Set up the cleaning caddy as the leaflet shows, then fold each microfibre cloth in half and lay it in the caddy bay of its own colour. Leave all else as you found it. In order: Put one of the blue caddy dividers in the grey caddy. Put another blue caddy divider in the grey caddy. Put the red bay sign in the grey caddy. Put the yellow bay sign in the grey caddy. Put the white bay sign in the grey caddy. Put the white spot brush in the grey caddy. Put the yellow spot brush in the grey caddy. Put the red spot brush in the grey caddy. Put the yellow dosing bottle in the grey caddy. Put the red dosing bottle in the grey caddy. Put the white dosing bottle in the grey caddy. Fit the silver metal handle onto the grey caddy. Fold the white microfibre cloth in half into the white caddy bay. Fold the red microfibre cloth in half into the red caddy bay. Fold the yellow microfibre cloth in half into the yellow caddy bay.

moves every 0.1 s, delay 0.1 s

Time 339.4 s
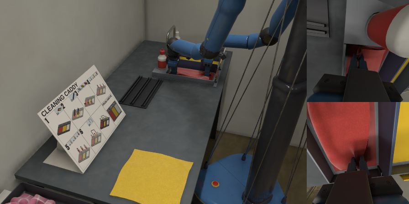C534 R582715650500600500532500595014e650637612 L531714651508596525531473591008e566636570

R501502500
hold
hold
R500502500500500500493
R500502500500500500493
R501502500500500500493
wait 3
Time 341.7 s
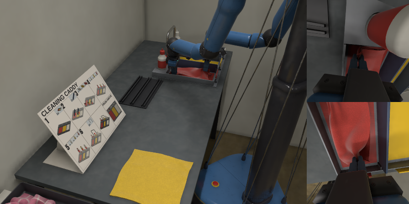C534 R578704647492600503532500595006e653638609 L531714651509596525531473591008e565636570

R494491496502500505500
R495492497501500504500
R496494498501500503500
R497496499501500502500
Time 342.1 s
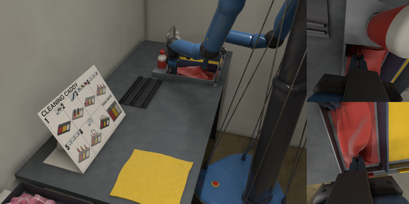C534 R575701646486599505532500595006e655639608 L531714651509596525531473591008e565636570

hold
hold
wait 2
R501501500
R502503501499500499500
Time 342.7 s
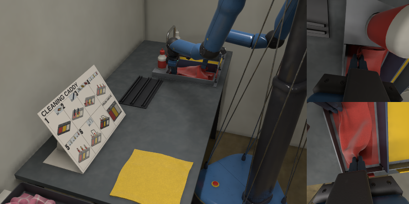C534 R575700646485599506532499595006e656639607 L531714651509596525531473591008e565636570

R502506502499500497500
R502508503499500497500
R503510504499500497500
R503510504499500496500
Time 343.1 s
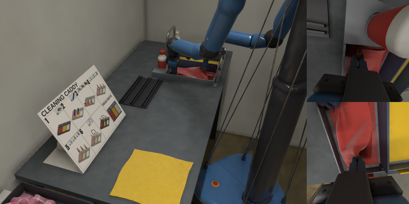C534 R576703647488599504532500595006e654639608 L531714651509596525531473591008e565636570

R503509503499500496500
R505509503499500496500
R506509503499500497500
R506508503499500497500
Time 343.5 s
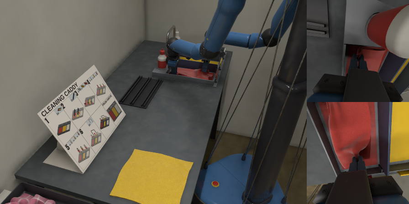C534 R578708648495600502532500595006e651638610 L531714651509596525531473591008e565636570

R507507503499500497500
R508507503499500497500
R508508502499500497500
R508508502499500497500
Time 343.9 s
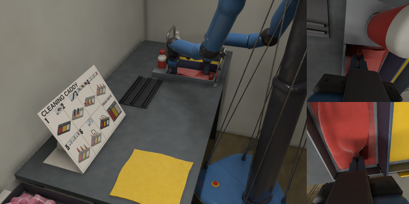C534 R581711650499600501532500595006e650637611 L531714651509596525531473591008e565636570

R507506501
R506505501
R505504501
R503503500
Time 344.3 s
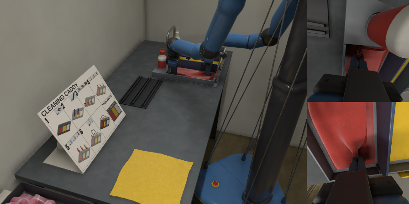C534 R584714650501600500532500595006e651637612 L531714651509596525531473591008e565636570

hold
R501501500
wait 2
R501501500500500500540 L500500500500500500520
R501501500500500500540
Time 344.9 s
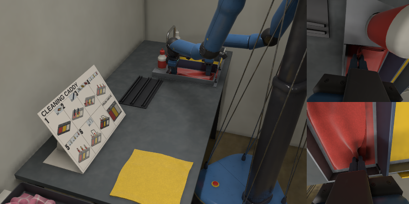C534 R584714650501600500532500595006e651637612 L531714651509596525531473591008e565636570

R500500500500500500540
R500500500500500500533
hold
hold
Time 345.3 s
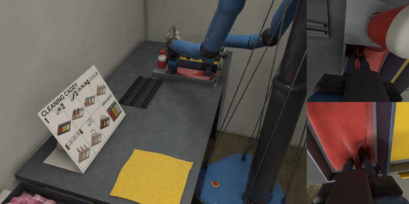C534 R584715650501600500532500595046e652638611 L531714651509596525531473591028e565636570

hold
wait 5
R500499500
R499497500 L500497499
R500495500 L500495499
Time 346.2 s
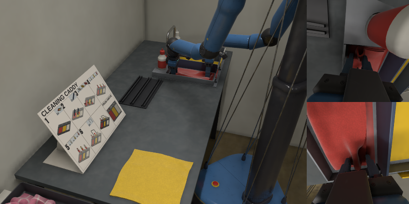C534 R584714650501600500532500595047e651638611 L531714651509596525531473591028e566636570

R500493500 L499493498
R500491500 L499491497
R500489500 L500490497
R500488500 L500490497
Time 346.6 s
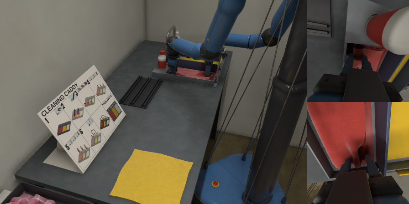C534 R584711650501600500532500595047e652638611 L531710650509596525531473591028e566637568

R500490500 L499490497
R500492500 L499491498
R500494500 L500494498
R500495500 L500497499
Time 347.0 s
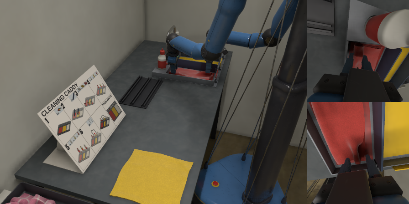C534 R584707650501600500532500595047e653638611 L531707649509596525531473591028e567637567

hold
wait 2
L500499500500500500481
hold
hold
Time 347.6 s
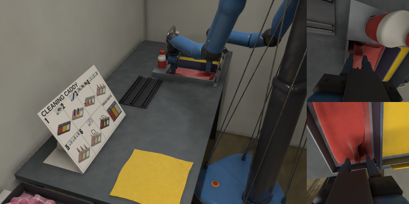C534 R584706650501600500532500595047e653638611 L531706649509596525531473591028e567637566

hold
hold
hold
L500500501
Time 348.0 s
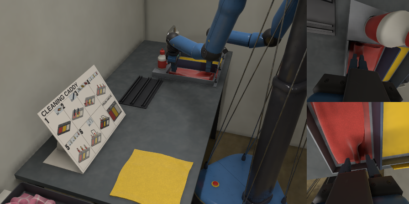C534 R584706650501600500532500595047e653638611 L531706649509596525531473591008e567637566

L500500503499500500500
L501500505498500501500
L501500507498500501500
L501500508498500501500
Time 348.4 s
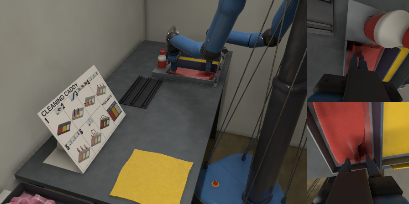C534 R584706650501600500532500595047e653638611 L531706650508597523531476592008e566637568

L501502508497500501500
L500504506
L499506502
L499508499
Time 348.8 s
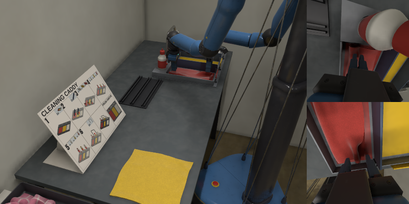C534 R584706650501600500532500595047e653638611 L531708653507598520532479592008e565635573

L498508499
L498509498
L498508497
L499507495
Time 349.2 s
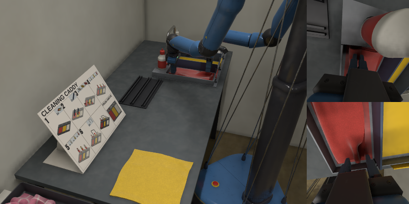C534 R584706650501600500532500595047e653638611 L530712652507598520532478592008e564635573

L499506495
L499505496
L499503496
hold
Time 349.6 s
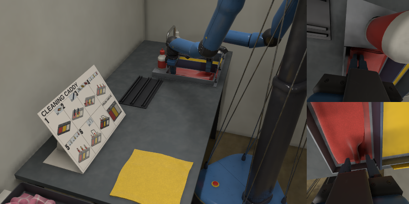C534 R584706650501600500532500595047e653638611 L530714651507598521532478592008e564635572

hold
L500501499
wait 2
R499495499 L500496499
R499489498 L499491497
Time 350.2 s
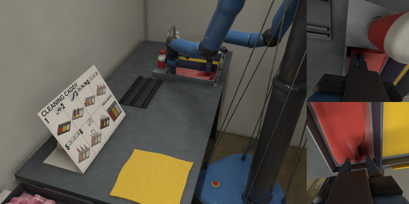C534 R584706650501600500532500595047e653638611 L530714650507598520532478592008e564635572

R498483496 L498485496
R498479493 L499480496
R497480487501500499500 L500476497499500500500
R496483482502500499500 L501475497497500501500
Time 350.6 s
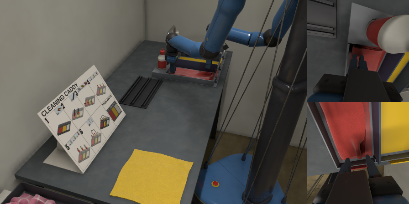C534 R583697647501600501532499595047e653638609 L529705649507598520532479593008e566636569

R496485481503500499500 L503476497496500501500
R496485481503500499500 L504477497496500501500
R495486480502500499500 L504477497496500501500
R495487480502500499500 L504477498496500501500
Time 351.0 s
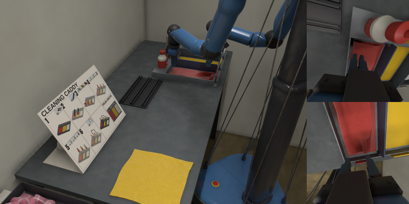C534 R581691639502600505532495595047e654639607 L530696647505599515532484594008e567637569

R496487481502500499500 L503479499496500501500
R497489484502500499500 L503482499497500501500
R498492489 L502487499498500501500
R498495493 L502492499498500501500
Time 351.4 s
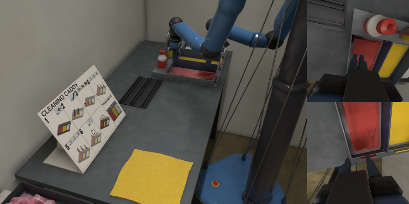C534 R579685631503600508532491594047e653639605 L532687647503599510532490594008e567636570

R498498496500500500500 L501496499
hold
R500500500 L500500500
hold
hold
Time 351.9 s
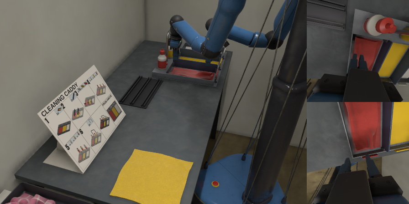C534 R579685630503600508532491594047e653639604 L532686646503600509532491594008e567636571

B500501504
B500504511
B500507518
B500509525
B500512532
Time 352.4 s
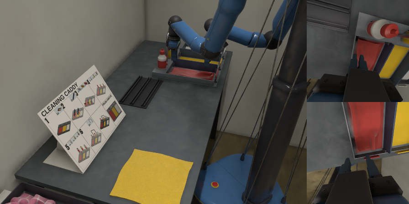C534 R574685627503600508528491596047e648639604 L527686641502600509528491596008e564636566

B500514539
B500516546
B500519552
B500521557
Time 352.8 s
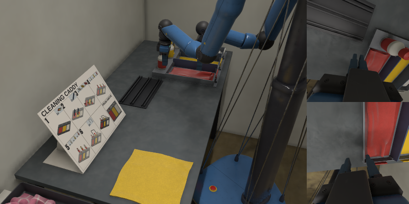C534 R559685615502600509515491598047e635639601 L511686622501600509515491598008e557636551

B500522563
B499524568
B499526571
B499527574
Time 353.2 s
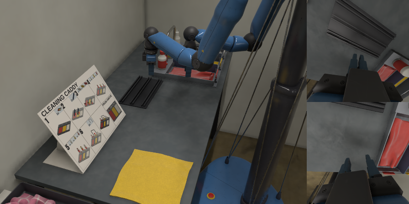C534 R540685592500600509496491600047e617639594 L491686590499600509496491600008e550636529

B499528578
B499528579
B499529580
R501499500 B499529582
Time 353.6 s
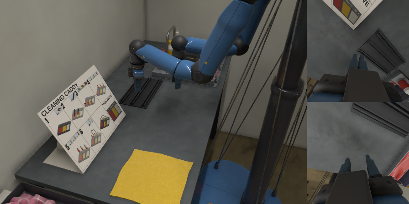C534 R524685561498600509472491596047e597639580 L476686547497600509472491596008e549636501

B499529582
B499529581
B499529579
B499528577
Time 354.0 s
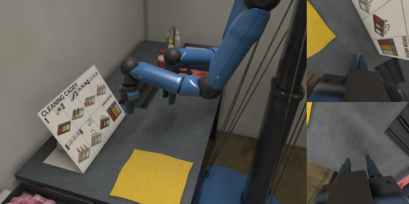C534 R515685524496600508449491585047e581639562 L473686499495600508449491585008e554636473

B499527575
B499525571
B499523567
B500522562
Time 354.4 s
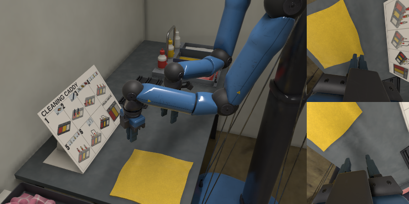C534 R515685494494600507433491573047e574639547 L479686461494600507433491573008e562636455

B500521557
B500519552
B500516546
B500514540
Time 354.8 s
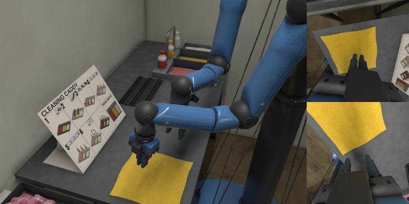C534 R521685466493600506420491559047e567639528 L492686426492600505420491559008e576636435

B500512532
B500509525
B500506518
B500503510
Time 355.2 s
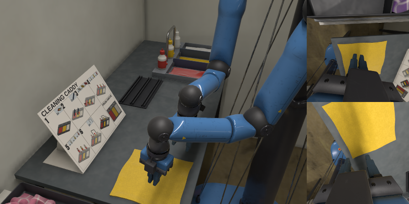C534 R526685453492600505414491551047e566639520 L500686410492600505414491551008e582636429

hold
hold
hold
hold
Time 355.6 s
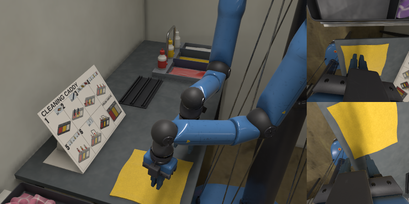C534 R526685452492600505414491550047e566639519 L501686409492600504414491550008e583636428

hold
hold
hold
hold
